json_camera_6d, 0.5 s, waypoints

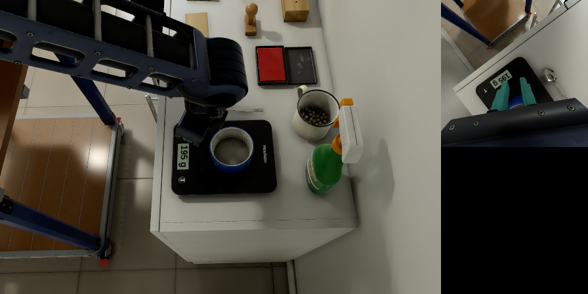R -57 -34 674, -23 31 92, 36 -85 38, 24. Camera 679, -2 -40 -92
{"arm": {"position": [-0.057, -0.034, 0.674], "rotation": [-0.902, -0.423, -0.087, 0.363, -0.852, 0.376], "gripper": 0.024}}

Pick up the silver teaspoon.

{"arm": {"position": [0.033, -0.113, 0.711], "rotation": [-0.874, -0.156, -0.460, -0.049, -0.914, 0.403], "gripper": 0.024}}
